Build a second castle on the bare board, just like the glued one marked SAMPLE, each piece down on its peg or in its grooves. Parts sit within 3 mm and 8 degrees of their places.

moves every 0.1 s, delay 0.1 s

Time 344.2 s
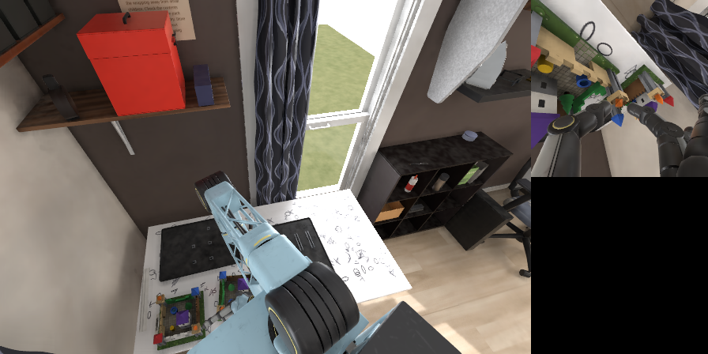C545 R459792336432573508450463422025t500474676i530625657m500523678r470622660e458656392

R497504500
R497504500
R496504501
R497503501
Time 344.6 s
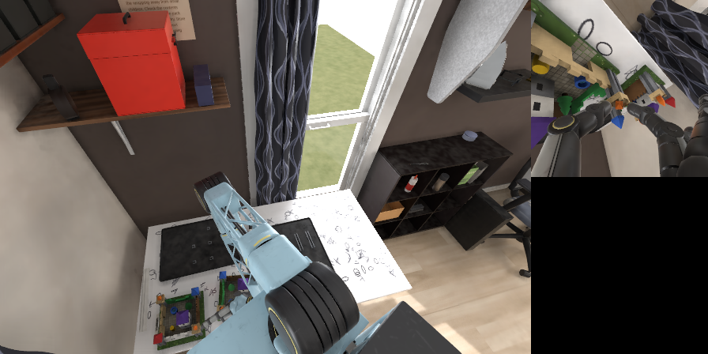C545 R458794336432573509450463422025t500474676i530625657m500523678r470622660e457657391

hold
hold
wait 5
R499500499
R498501499
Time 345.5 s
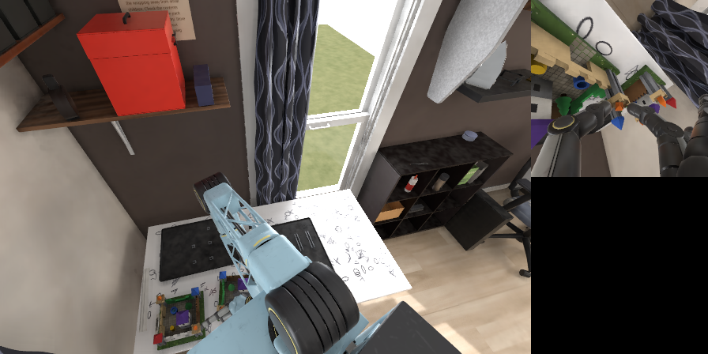C545 R457794336432573508450463422025t500474676i530625657m500523678r470622660e457657391

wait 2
Rt500503499m500499500r500503497
Rt500502499
Rt500504499i500498502m500495499r500502498
Rt500501500i500500501m500499500r500503497
hold
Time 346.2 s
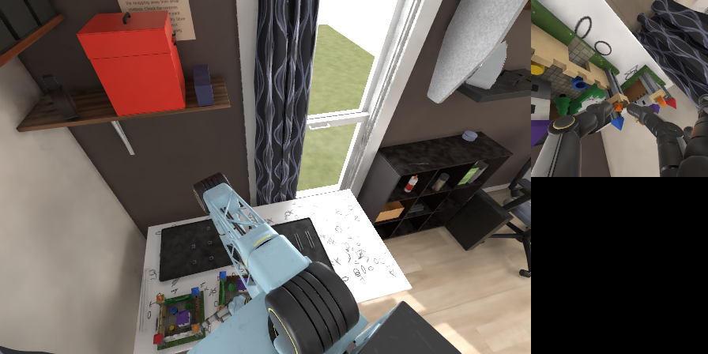C545 R457795336432573508450463422020t500477675i530624657m500520677r470620661e457657391

Rt500503499i500498501m500496499r500503497
Rt500501500i500499500m500500501r500504496
Rt500501500m500499500
Rt500504499i500502498m500494498r500502498
